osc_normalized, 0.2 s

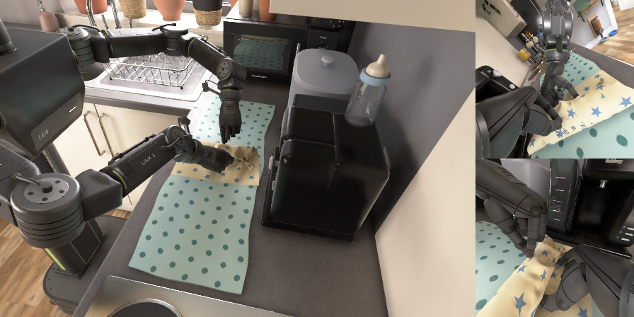R 546 79 23, -2 54 -84, 100 2 -1, 33, tips 12 8 104, 13 70 105, 6 36 61, -8 34 54, -18 33 49. L 550 127 64, 0 -14 -99, -21 97 -13, 0, tips 9 -36 104, 14 -41 105, 5 -38 53, -8 -36 47, -18 -35 42. Camera 709 -511 615, -13 71 -69, 98 21 3

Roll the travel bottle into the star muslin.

[0.000, 0.000, 0.000, 0.000, 0.000, 0.000, 0.17, 0.000, 0.000, 0.000, 0.000, 0.000, 0.000, 0.000, 0.000, 0.000, 0.000, 0.000, 0.000, 0.000, 0.000, 0.000, 0.000, 0.000, 0.000, 0.000, 0.000, 0.000, 1.00, 0.000, 0.000, 0.000, 0.000, 0.000, 0.000, 0.000, 0.000, 0.000, 0.000, 0.000, 0.000, 0.000, 0.000, 0.000]
